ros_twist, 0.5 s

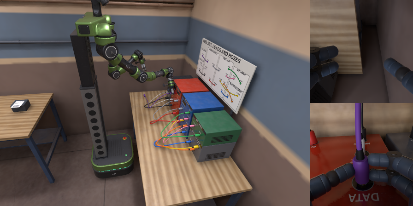R 657 -16 192, 11 0 -99, -2 100 0, 14, tips 0 -16 128, 12 16 130, -12 16 130. L 462 432 281, 34 -6 -94, 17 99 0, 60, tips 0 39 138, 12 -38 139, -12 -38 139. Base. Camera 145 -1390 1061, 20 80 -56, 98 -21 4

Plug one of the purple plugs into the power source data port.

right_twist: {linear: {x: 0.007, y: -0.001, z: 0.001}, angular: {x: -0.01, y: -0.02, z: 0.00}}
right_gripper: {position: 0.000}
right_thumb: {thumb_x: 0.000, thumb_y: 0.004, thumb_z: -0.003}
right_index: {index_x: 0.000, index_y: -0.004, index_z: -0.002}
right_middle: {middle_x: 0.000, middle_y: -0.003, middle_z: -0.002}
left_twist: {linear: {x: -0.001, y: 0.000, z: 0.000}, angular: {x: 0.00, y: 0.00, z: 0.00}}
left_gripper: {position: 0.060}
left_thumb: {thumb_x: 0.000, thumb_y: 0.000, thumb_z: 0.000}
left_index: {index_x: 0.000, index_y: 0.000, index_z: 0.000}
left_middle: {middle_x: 0.000, middle_y: 0.000, middle_z: 0.000}
cmd_vel: {linear: {x: 0.000, y: 0.000}, angular: {z: 0.000}}
